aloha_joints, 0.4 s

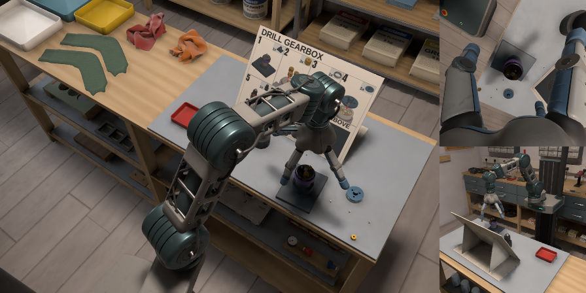R joints -16 33 24 89 -1 68 -4, 619 -70 169, 0 1 -100, 98 -21 -1, 160, tips 0 -93 158, 121 0 141, 0 92 158, -120 0 141. Torso joints 589. Camera 13 -276 1063, 46 39 -80, 59 -81 -6
[-0.282, 0.570, 0.415, 1.546, -0.011, 1.187, -0.067, 1.00, 0.000, -0.093, 0.158, 0.121, 0.000, 0.141, 0.000, 0.092, 0.158, -0.120, 0.000, 0.141, 0.589]

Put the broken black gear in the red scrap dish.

[-0.280, 0.559, 0.412, 1.556, -0.009, 1.180, -0.127, 0.90, 0.000, -0.080, 0.157, 0.124, 0.000, 0.138, 0.000, 0.081, 0.157, -0.124, 0.000, 0.138, 0.589]
